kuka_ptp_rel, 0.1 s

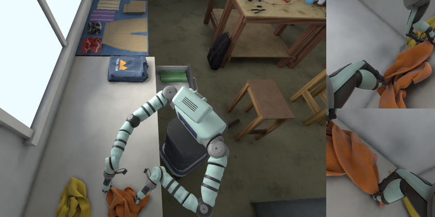R joints 91 21 -54 49 74 -59 28, 736 22 815, 9 6 -99, 83 54 11, 1, tips 12 28 105, 18 41 105, 4 42 105. L joints 78 55 -71 115 39 -112 134, 631 175 849, 56 17 -81, -78 -24 -58, 0, tips 10 -40 104, 17 -36 103, 2 -45 107. Torso joints 132. Base. Camera 589 262 1932, -35 -41 -85, -82 57 6

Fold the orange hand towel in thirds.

R: PTP_REL {A1 0.46, A2 0.70, A3 0.32, A4 1.37, A5 0.41, A6 -1.45, A7 1.11}
R: GRIP(0.0)
L: PTP_REL {A1 0.34, A2 -0.04, A3 1.11, A4 0.80, A5 1.49, A6 -1.46, A7 -0.25}
